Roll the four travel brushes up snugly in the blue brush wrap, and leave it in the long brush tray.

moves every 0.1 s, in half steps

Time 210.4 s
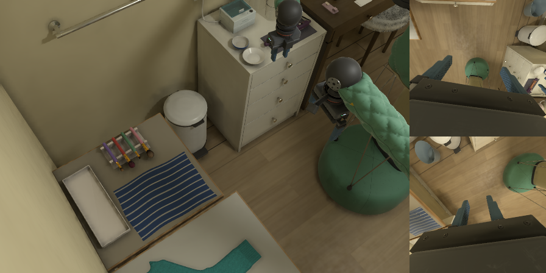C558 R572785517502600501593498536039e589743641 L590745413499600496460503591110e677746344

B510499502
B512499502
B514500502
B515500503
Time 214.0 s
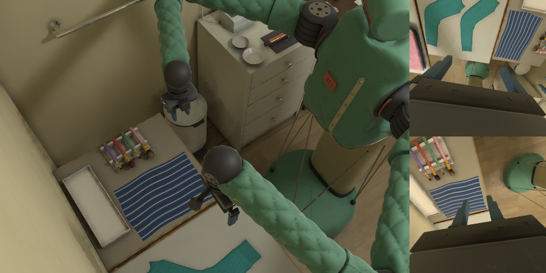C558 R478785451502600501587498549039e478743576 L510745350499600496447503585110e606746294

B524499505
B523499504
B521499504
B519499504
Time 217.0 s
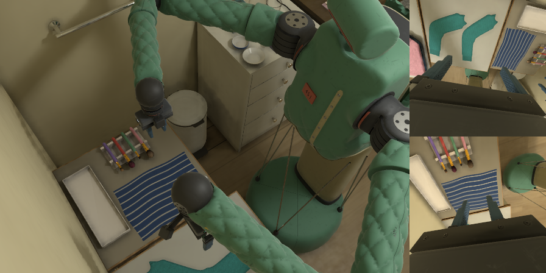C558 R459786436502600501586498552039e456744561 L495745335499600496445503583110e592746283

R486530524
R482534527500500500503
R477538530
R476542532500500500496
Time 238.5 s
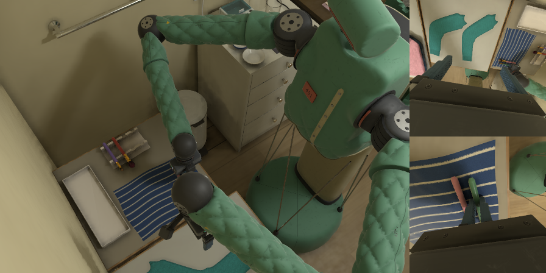C558 R482852428502600500585498553011e456777550 L495745335499600496445503583110e592745283

hold
hold
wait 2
R506498501
R507500504
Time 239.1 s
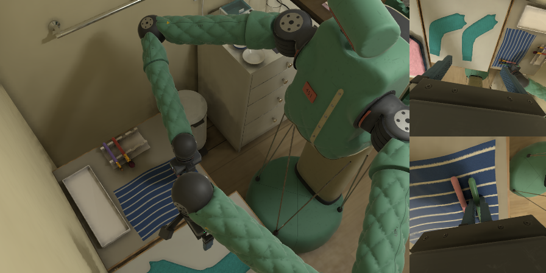C558 R482852428502600500585499553011e456777550 L495745335499600496445503583110e592745283

R507500504
R504500501500500500505
hold
hold
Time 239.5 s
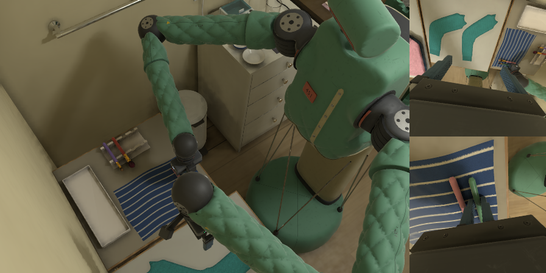C558 R482852429502600500585499553016e456777550 L495745335499600496445503583110e592745283

hold
R504500501500500500503
hold
R504496501
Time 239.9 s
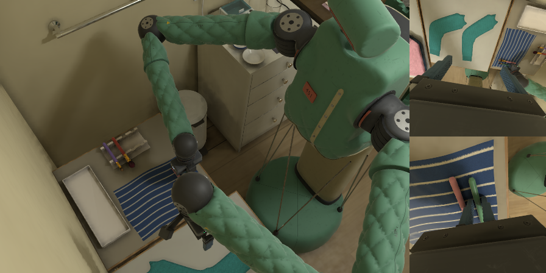C558 R482852429502600500585499553018e456777550 L495745335499600496445503583110e592745283

R504484501
R504468501
R504458501502500500500
R502460500502500500505
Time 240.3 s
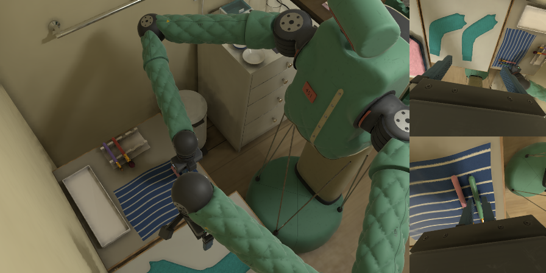C558 R483847429502600500585498553019e456775550 L495745335499600496445503583110e592745283

R502476500
R502490500
hold
R502498500500500502497
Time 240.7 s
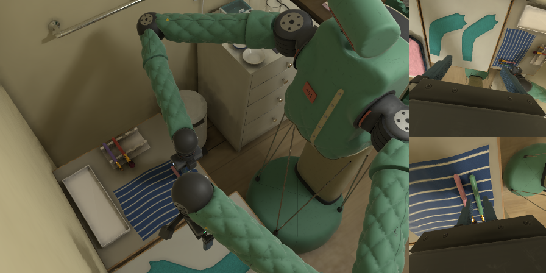C558 R483844429502600501585498553024e455774550 L495745335499600496445503583110e592745283

hold
hold
hold
hold
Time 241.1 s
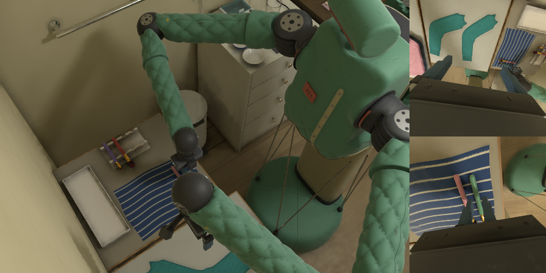C558 R483844429501600500585499553021e455774550 L495745335499600496445503583110e592745283

R490488506
R477478511500500500507
R461470518
R450468523500500500509
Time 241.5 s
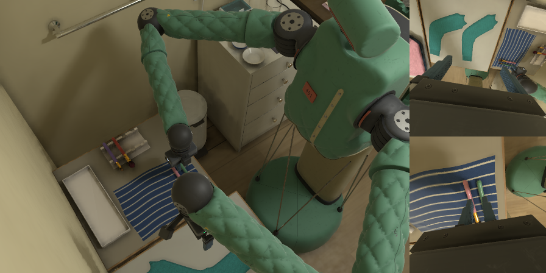C558 R476840432501600500585499553029e456771554 L495745335499600496445503583110e592745283

R441474525
R443484524
R442488522500498500500e504484517
R436490518
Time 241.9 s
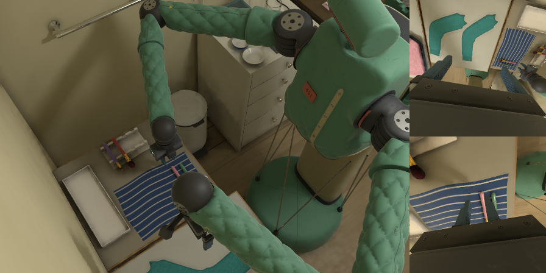C558 R462837437501600500585499553030e458767561 L495745335499600496445503583110e592745283

R434490518
R436492518
R434492518502498500500
R433492515
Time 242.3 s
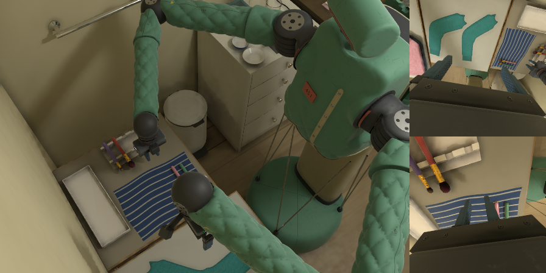C558 R448836441502600501584498554030e459764565 L495745335499600496445503583110e592745283

R433492515
R433494515
R433494514500498502500
R433494514
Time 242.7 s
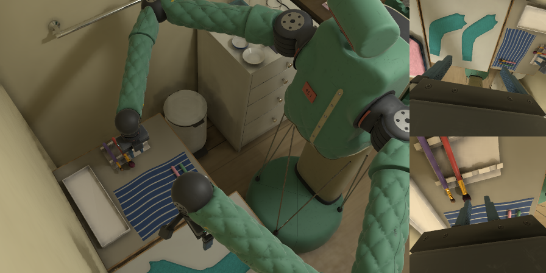C558 R432835444502600501584498555030e460763567 L495745335499600496445503583110e592745283

R437494516e494494490
R439496517
R441496517500498500500
R440496519
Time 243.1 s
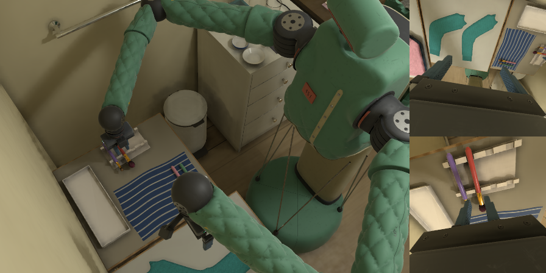C558 R418835448502600501583498556030e460762567 L495745335499600496445503583110e592746283

R442504522
R446514522
R455530518
R466540515
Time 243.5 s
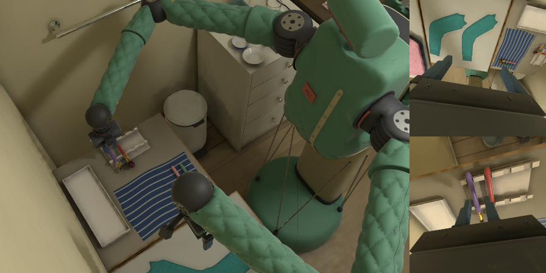C558 R407840452502600501583498556030e460763567 L495745335499600496445503583110e592746283

R484540509
R497536505500498502500
R504524499
R504514499
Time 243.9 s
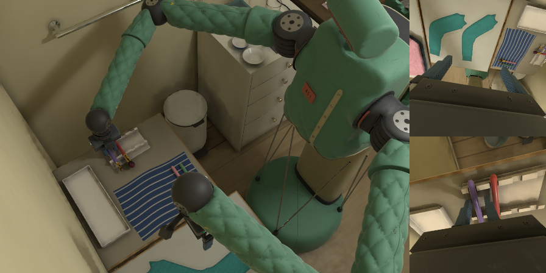C558 R405848453501600501582498557030e460766566 L495745335499600496445503583110e592746283

R502506498
hold
hold
hold
R502494500500500500497
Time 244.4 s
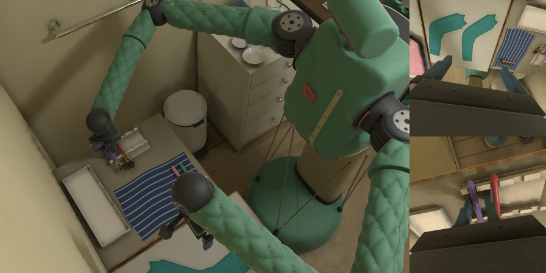C558 R405849453501600501583498556030e460767566 L495745335499600496445503583110e592746283

hold
hold
R504496499500500500497
hold
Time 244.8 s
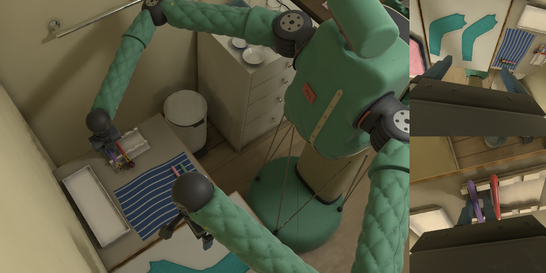C558 R406849453502600501582498556024e460767566 L495745335499600496445503583110e592746283

R502496498500500500497
hold
R502496500500500500497
hold
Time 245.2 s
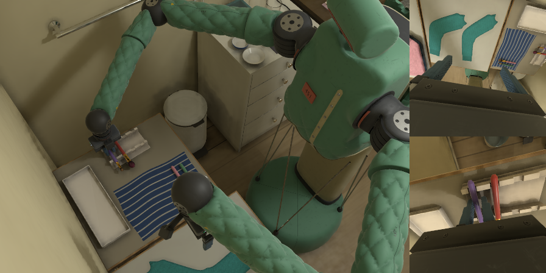C558 R405849453502600501582498557018e460767566 L495745335499600496445503583110e592746283

R502498500500500502497
hold
R504496499502500500497
hold
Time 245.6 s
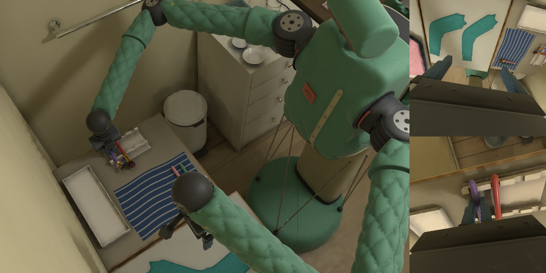C558 R406849453501600501583498556012e460767566 L495745335499600496445503583110e592746283

R502496498500500500497
R502496500
hold
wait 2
R504488501e495508485 L507510506500506500500e502490498
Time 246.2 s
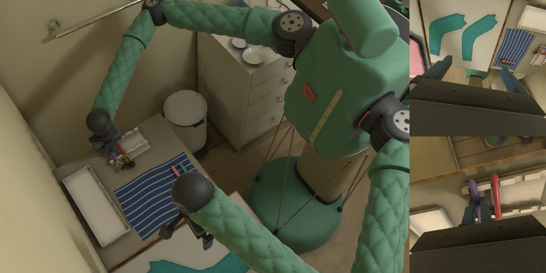C558 R405849453501600501583498556011e460767566 L495745335499600496445503583110e592746283

R504478501e494492488 L510522510500512500494e511478496
R504468501 L511528515500516500500e513476495
R505462497 L512530519500518500491e511480496
R514462491 L512536521500520502500e509482498
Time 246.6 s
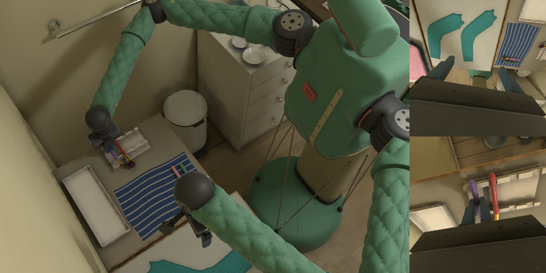C558 R406844453501600501583499556011e460764567 L496750338499600496453503588101e597740281

R529466482 L513542524502522500495e509484498
R549468472500502500500 L515542524502524500500e511472498
R570476465 L517546526500526500495e504486499
R574484465 L518548529500528500500e494514501
